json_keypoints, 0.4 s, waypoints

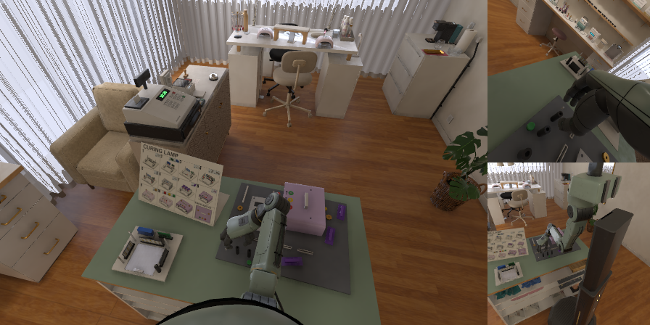R 528 -59 96, 0 6 -100, 11 99 6, 40, tips 20 27 148, 31 86 150, 8 86 149, -13 49 80. Base. Camera 110 -13 990, 69 -11 -72, -16 -99 0
{"arm": {"points": [527.9, -66.9, 216.2, 524.8, -89.2, 94.5, 531.1, -29.8, 98.2], "thumb": [19.6, 26.8, 148.2], "index": [30.6, 85.5, 150.3], "middle": [8.1, 85.9, 149.3], "ring": [-13.5, 48.7, 79.9]}, "base": [0.0, 0.0, 0.000]}

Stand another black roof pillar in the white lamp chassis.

{"arm": {"points": [527.6, -66.4, 208.2, 524.8, -87.3, 86.7, 530.8, -31.1, 90.1], "thumb": [19.6, 28.8, 149.2], "index": [30.6, 80.5, 150.3], "middle": [8.1, 82.9, 150.3], "ring": [-13.5, 49.0, 79.4]}, "base": [0.2, 0.0, 0.000]}
